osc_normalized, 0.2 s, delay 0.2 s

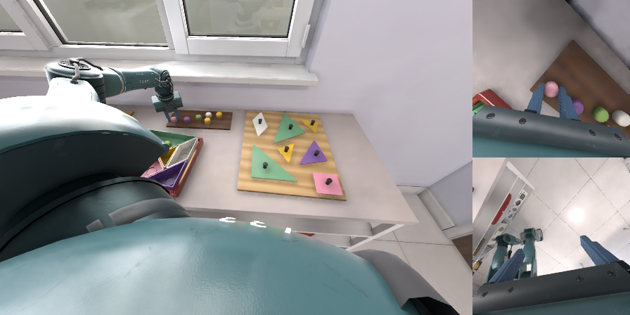R 287 -385 310, 0 0 -100, 0 -100 0, 110. L 401 694 32, 7 16 -98, 90 -44 -1, 27. Base. Head 40 50. Camera 88 49 525, 49 41 -77, 64 -77 0

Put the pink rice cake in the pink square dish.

[0.000, 0.000, 0.000, 0.000, 0.000, 0.000, -1.00, -0.003, -0.011, 0.046, 0.000, 0.000, 0.000, 0.57, 0.000, 0.000, 0.000, 0.000, 0.000]
